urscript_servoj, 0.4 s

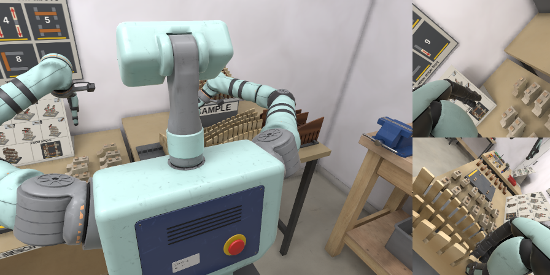R joints 82 63 -68 75 147 -79 -39, 573 -211 136, 1 4 -100, 13 99 4, 2, tips 13 31 104, 17 46 105, 3 45 106. L joints 81 65 -43 110 105 -113 94, 536 202 263, 0 0 -100, -100 0 0, 81, tips 13 10 103, 18 -89 104, 3 -89 105. Torso joints 232. Base. Camera -317 132 658, 77 -36 -52, -40 -92 4
servoj([1.4279, 1.1000, -1.1884, 1.3078, 2.5700, -1.3705, -0.6764]) # right
rq_move(250) # right
set_thumb([0.013, 0.031, 0.104]) # right
set_index([0.017, 0.046, 0.105]) # right
set_middle([0.003, 0.045, 0.106]) # right
servoj([1.4208, 1.1408, -0.7454, 1.9135, 1.8250, -1.9772, 1.6448]) # left
rq_move(0) # left
set_thumb([0.013, 0.010, 0.103]) # left
set_index([0.018, -0.089, 0.104]) # left
set_middle([0.003, -0.089, 0.105]) # left
set_torso([0.232])
set_base([0.000, 0.000, 0.0000])

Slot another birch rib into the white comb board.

servoj([1.4349, 1.1162, -1.1869, 1.3237, 2.5684, -1.3666, -0.6534]) # right
rq_move(255) # right
set_thumb([0.013, 0.039, 0.102]) # right
set_index([0.017, 0.041, 0.103]) # right
set_middle([0.003, 0.043, 0.104]) # right
set_base([0.000, 0.000, -0.0001])
